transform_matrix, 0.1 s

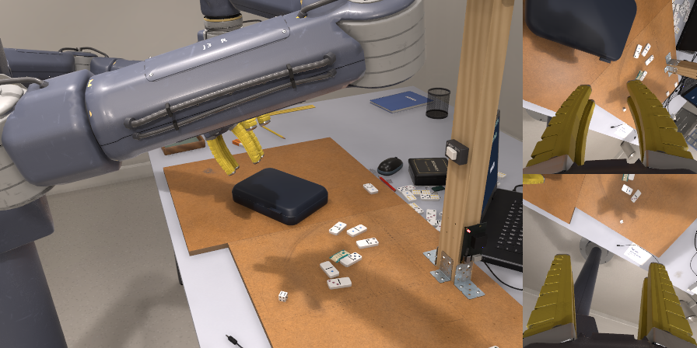R 429 -124 1166, 0 0 -100, 6 -100 0, 110. L 603 103 933, 25 -41 -88, 53 -70 48, 56. Camera -47 -860 1503, 52 72 -46, 79 -61 -6
right matrix: 0.998 0.055 -0.001 0.429 0.055 -0.998 0.001 -0.124 -0.001 -0.001 -1.000 1.166; gripper: 0.110
left matrix: 0.808 0.533 0.252 0.603 0.588 -0.696 -0.412 0.103 -0.044 0.481 -0.876 0.933; gripper: 0.056

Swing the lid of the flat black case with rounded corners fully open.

left matrix: 0.738 0.585 0.336 0.621 0.670 -0.578 -0.466 0.085 -0.079 0.569 -0.818 0.899; gripper: 0.055
